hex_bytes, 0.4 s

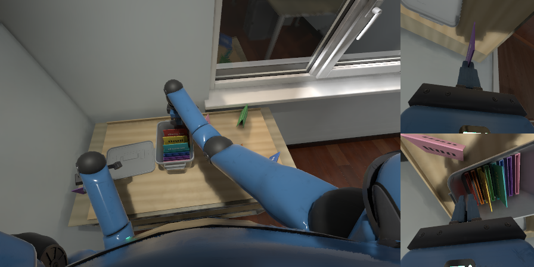R -108 692 521, 0 100 2, -7 2 -100, 9. L -441 677 189, -48 88 -5, 35 13 -93, 1. Base. Camera 855, 0 84 54, 100 0 0

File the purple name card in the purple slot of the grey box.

C4C6137CD87F804DD8A4282374A4A1A97850B59FFF800800800
